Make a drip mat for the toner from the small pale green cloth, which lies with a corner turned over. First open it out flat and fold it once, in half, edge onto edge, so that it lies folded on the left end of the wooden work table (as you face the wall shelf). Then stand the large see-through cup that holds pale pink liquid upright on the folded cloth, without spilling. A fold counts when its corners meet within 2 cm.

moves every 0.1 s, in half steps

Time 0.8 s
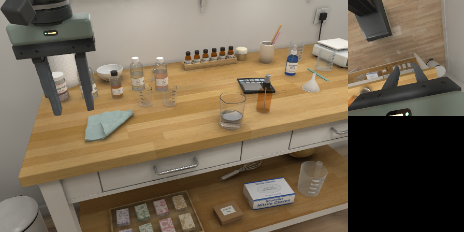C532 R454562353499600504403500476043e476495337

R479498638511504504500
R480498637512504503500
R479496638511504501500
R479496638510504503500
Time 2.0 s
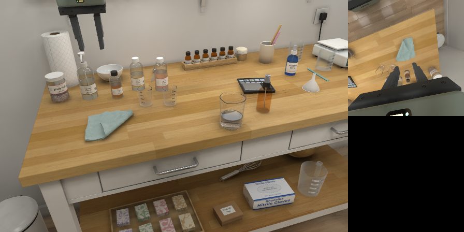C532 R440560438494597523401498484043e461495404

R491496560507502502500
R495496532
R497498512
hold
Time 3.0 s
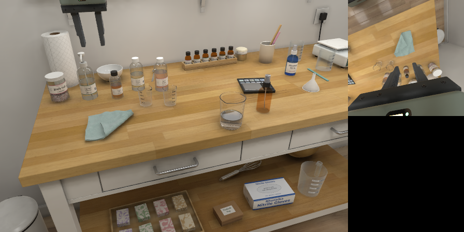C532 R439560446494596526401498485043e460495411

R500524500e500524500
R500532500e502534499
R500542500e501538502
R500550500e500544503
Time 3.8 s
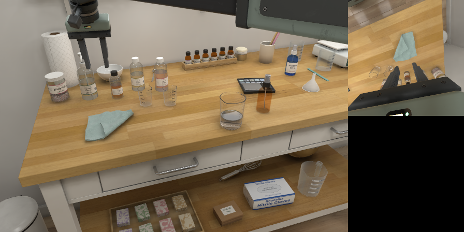C532 R439576446494597525401498485043e460512412

R500556500e500544503
R500556500e500544500
R500554500e500544500
R500554500e500544500
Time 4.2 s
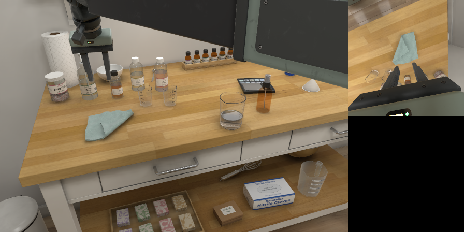C532 R439588446494597525401498485043e460522412

R500554500e500544500
R499558498e500544503
R499558498e500544503
R500556500e501546502
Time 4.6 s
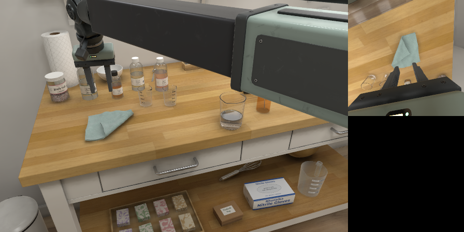C532 R439598446494597524401498485043e460532412

R500554500e500544500
R500556500e500544500
R500556500e501544502
R500554500e501544502
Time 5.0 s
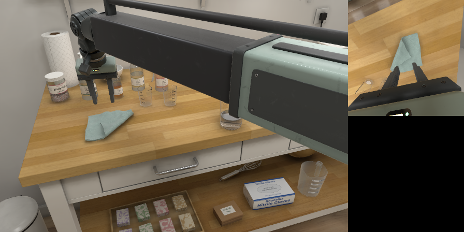C532 R439608446494597525401498485043e460542412

R500554500e500544500
R500556500e500544500
R500556500e501546502
R502550499e502544499
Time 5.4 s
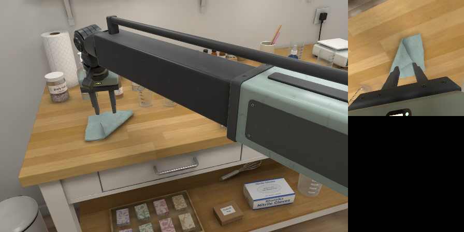C532 R439618446494597525401498485043e460552412

R502542499e502544493
R500530500e501534494
R500518500e500518500
hold
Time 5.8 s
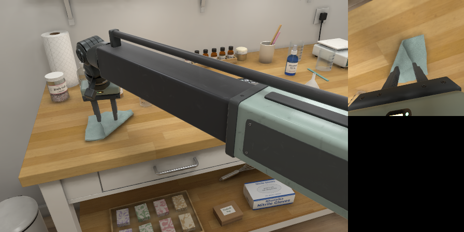C532 R439623446494596526401498485043e460559411

hold
R497498500
R490496497503502500500
R481496495506504501500
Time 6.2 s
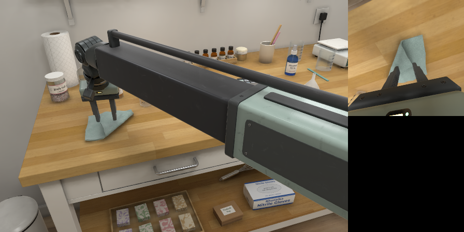C532 R438623446494596527401498486043e460559410

R477494493507504502500
R476496496507504502500
R488496497
hold
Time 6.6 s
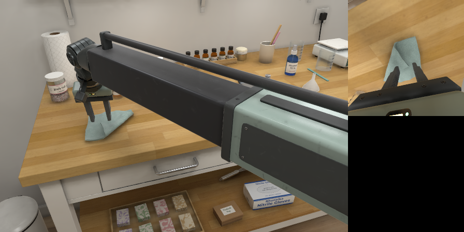C532 R434622445494595531401497488043e456559407

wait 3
R500500500
R500502500
R500504500
R500504500
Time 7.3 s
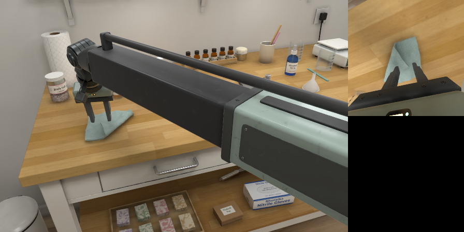C532 R434623445493595531401497488043e456559407

R500504500
R500508500
R500510500
R500508500
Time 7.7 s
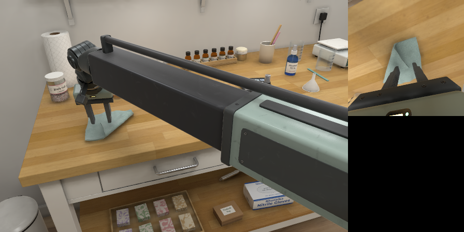C532 R434625445493595531401497488043e456561407

R500508500
R500510500
R500510500
R500510500
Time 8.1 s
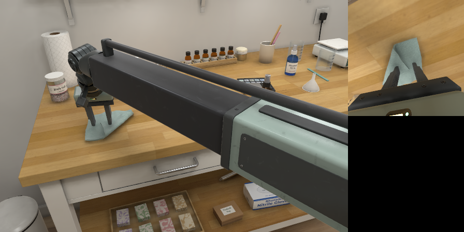C532 R434626445493595531401497488043e456563407

R500508500
R500510500
R500510500
R500510500
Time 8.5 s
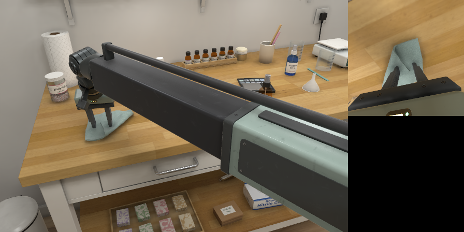C532 R434629445494595531401497488043e456565407

R500498500e500498500
hold
hold
hold
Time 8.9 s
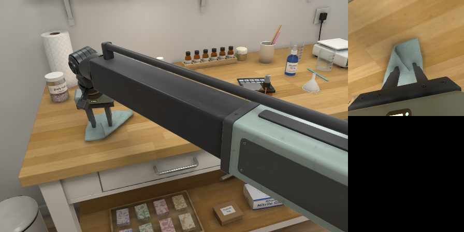C532 R434628445494595531401497488043e456565407

hold
R504500502500500500490
R508500501500500500490
R511500501500500500471
R511500501500500500467
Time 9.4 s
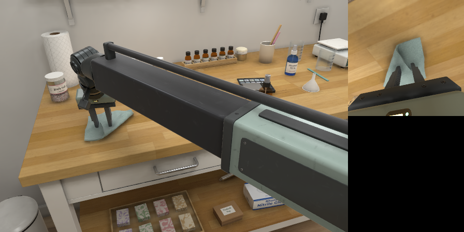C532 R435628445494595531401497488033e457565407

R511500501
R511500501
R511500501
R510500503
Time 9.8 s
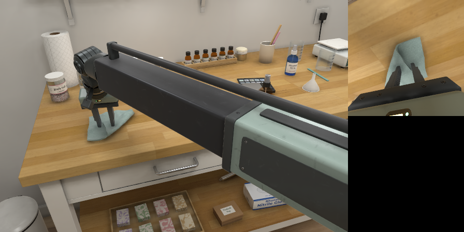C532 R437628445494595531401497488033e459565407

R507500502
R504500499500500503500
R504500499499502508500
R504498499500504516500
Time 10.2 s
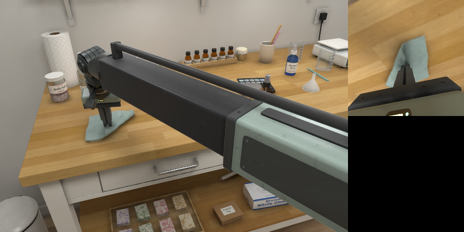C532 R439628445493595531401496488004e462565407

R506492498501506524500
R509486495503512530500
R512480493506518533500
R512476493509522531500
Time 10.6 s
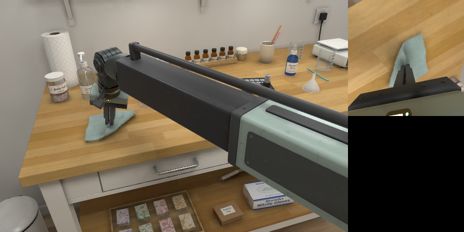C532 R441626445476591534403476497004e474565403

R514478492507524528500
R515482491501526527500
R515486491494524528500
R515488493487522528500
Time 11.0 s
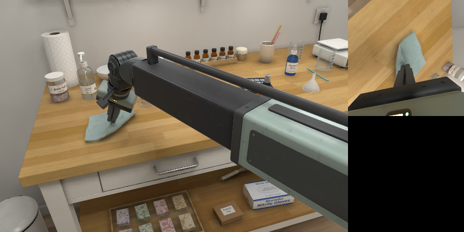C532 R444622443465585540411457513004e483565397

R515490493483522526500
R514492492483522526500
R517494489484524522500
R520496490484528518500
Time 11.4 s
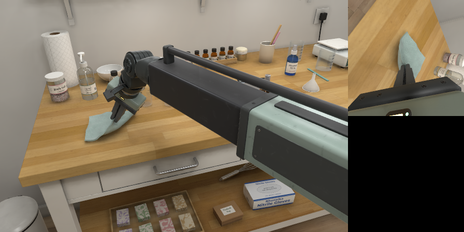C532 R447620441456582536424445534004e492565397

R520498490484532512500
R518500491485532509500
R520502490485534509500
R520504490485534509500
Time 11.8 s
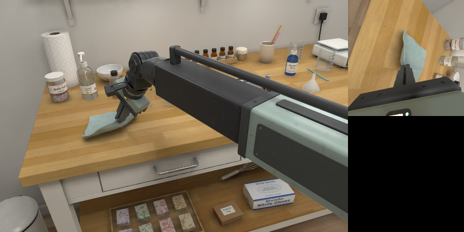C532 R451620439458583537439444557004e495565395

R517506489486534508500
R515508491484532505500
R523514487481530502500
R532518483482524499500
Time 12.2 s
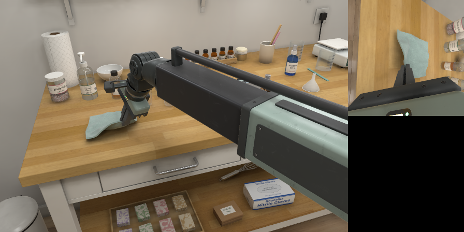C532 R455622437463586536457450575004e496565393

R540516474486514495500
R541512471491506495527
R527504479
R513502490
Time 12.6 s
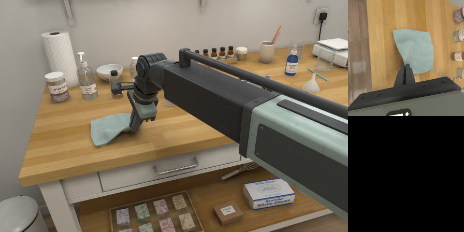C532 R463624432467589532461456581004e500565390

R505500496
R503500498
R506498495
R510498490
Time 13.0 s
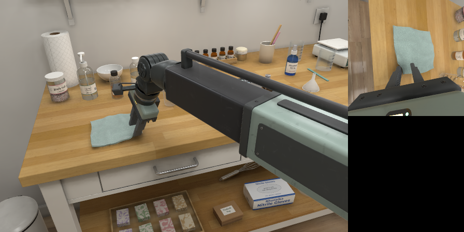C532 R464625431467589532461457581031e501565390

R518496484501500502500
R521496478502500503500
R521496478
R516498482503500500500
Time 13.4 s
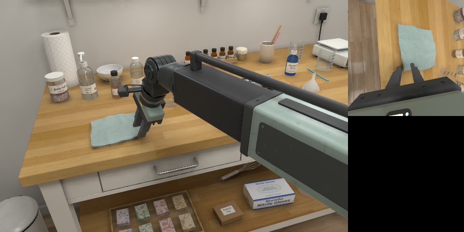C532 R468624427466588533462455581031e506565385

R510498490
hold
hold
hold
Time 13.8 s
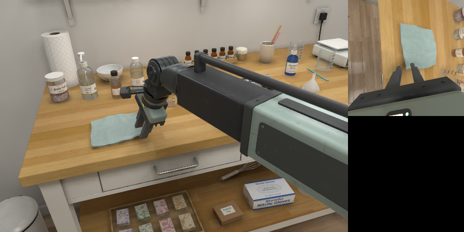C532 R469624426466588534462454580031e507565383

hold
R500490500e501490502
R500474500e501474502
R500456500e503460500
R500446500e506454498
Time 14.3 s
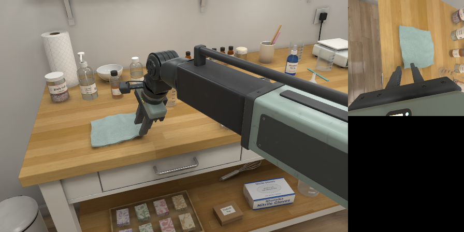C532 R469619426466588534462454580031e507560383

R500442500e508454494
R500442500e508454497
R500450500e501456502
R500464500e496460508
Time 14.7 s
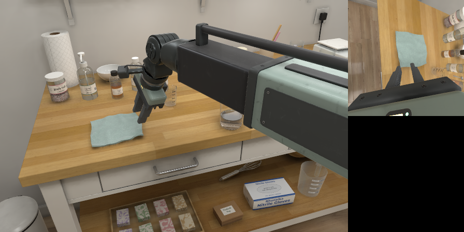C532 R469609426465587535462453580031e507550383

hold
hold
hold
hold
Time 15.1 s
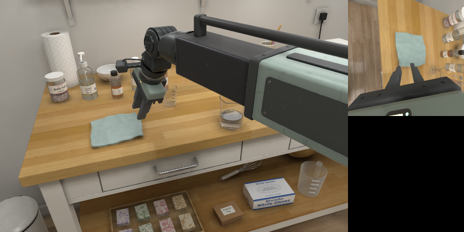C532 R469606426466588534462454580031e507547383

hold
R491500502502492496508
R482502504504484492500
R471506508506476485500
R459508512510466480500
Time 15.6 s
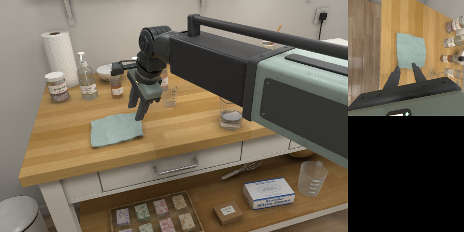C532 R466607426468589533451455575039e503547385

R445508515512456473500
R440510517512448470500
R436510519511444469500
R435508518511444469500
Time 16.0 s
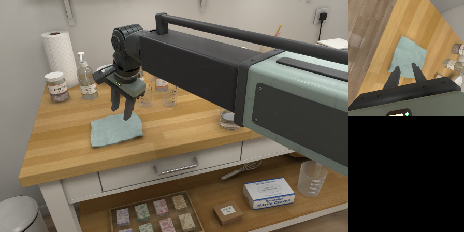C532 R453609430475592530420463547039e486547391

R435508518511444469500
R435506518509444470500
R436506519507444469500
R437506516505444471500
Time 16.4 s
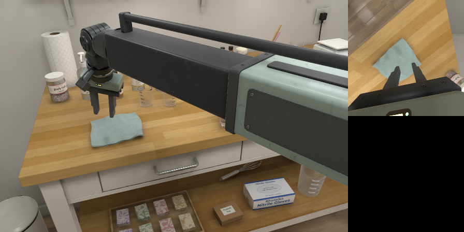C532 R439611434484595529402482507039e468547397

R443504514503450475500
R453504514502458480500
R465502510502468486500
R477502506500478490500
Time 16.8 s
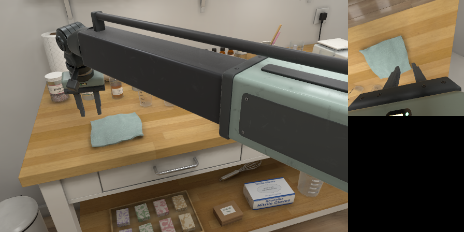C532 R430612436490596527403496477039e454547402

R490500503501490494500
hold
hold
hold
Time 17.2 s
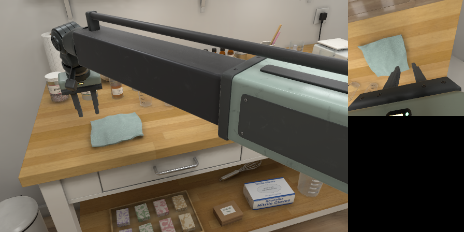C532 R428612437492596526404500471039e452547402

hold
R500504500
R500518500e500518500
R500534500e500534500
R500548500e498542504
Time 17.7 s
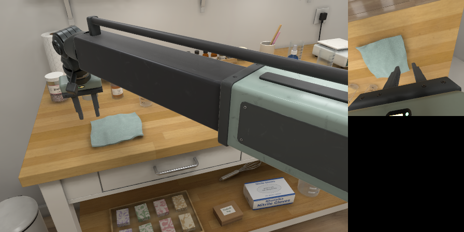C532 R428615437492596526404500471039e452551402

R500554500e499546506
R500554500e498546504
R500546500e500546497
R500530500e502530496
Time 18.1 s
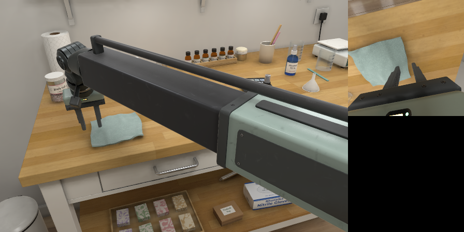C532 R428626437492596526404500471039e452561402

hold
hold
hold
hold
hold
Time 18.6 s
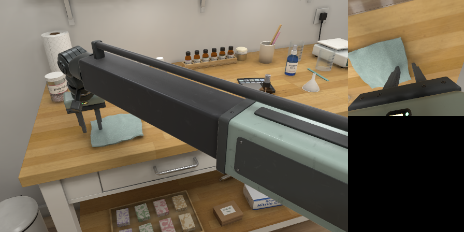C532 R428627437492596526404500471039e452562402

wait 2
R500504500
R500506500
R500506500
R502506499
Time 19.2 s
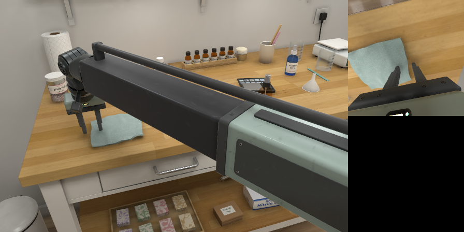C532 R428628437492596526404500471039e452563402

R502508499
R500510500
R500510500
R500510500
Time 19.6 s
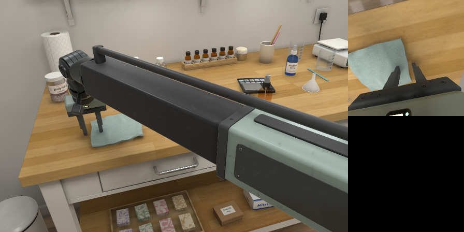C532 R428629437492596527404500471039e452565402

R498500501e500498500
hold
hold
R500500500
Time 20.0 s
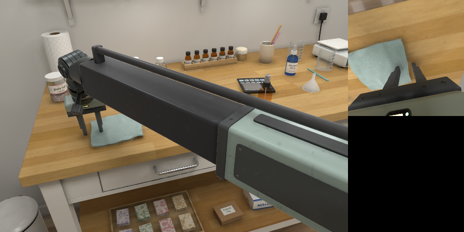C532 R428629437492596527404500471039e451565402

hold
R501500502498500501487
R504500502
R510500503500500500475
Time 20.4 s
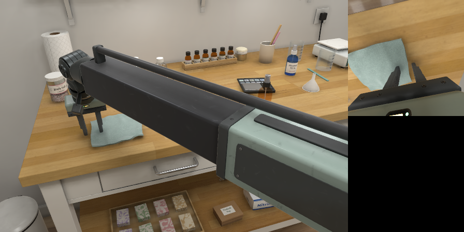C532 R428629437492596527404500471028e452565402

R510500503
R510500503500500500493
R511500504498500501493
R508500504
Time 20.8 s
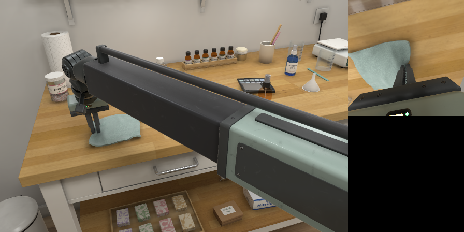C532 R430629437492596527404500471005e454565402

R508500504
R508500504
R508500504500500500490
R507500502500500503500
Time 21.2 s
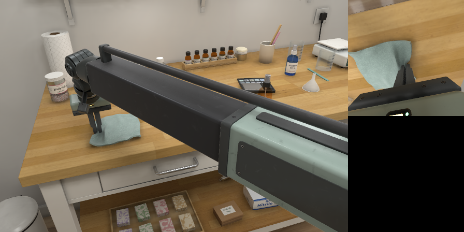C532 R431629438491596526404500471004e455565403

R504500502499500508500
R504500502495500516500
R507496502493500526500
R510490503492500532500
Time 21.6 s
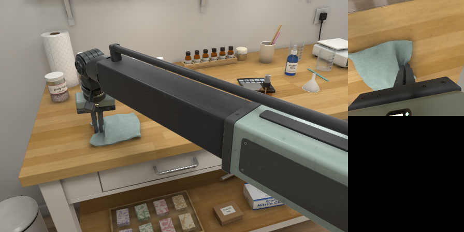C532 R432629438481595524405488471004e463565404

R512484506490500536500
R514478505490500536500
R518474504489500534500
R524468504489500534500
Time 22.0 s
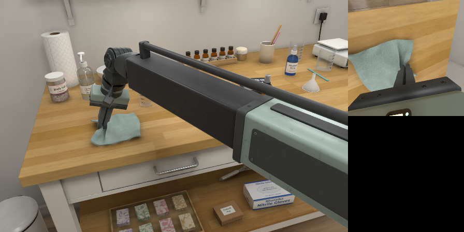C532 R435625439458589517411463473004e479565408

R532464508490500536500
R548464513492500532500
R572474520495500519500
R584492523499500506500
